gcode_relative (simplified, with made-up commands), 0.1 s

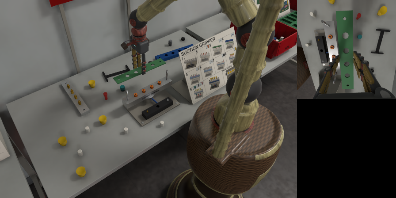R 548 70 197, 2 -1 -100, 98 -18 2, 49. Base. Camera -210 732 1018, 50 -47 -72, -69 -72 -1

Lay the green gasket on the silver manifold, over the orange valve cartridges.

G91 G1 X-17.6 Y3.3 Z1.0 A0.2 B0.0 C0.6 S42.9
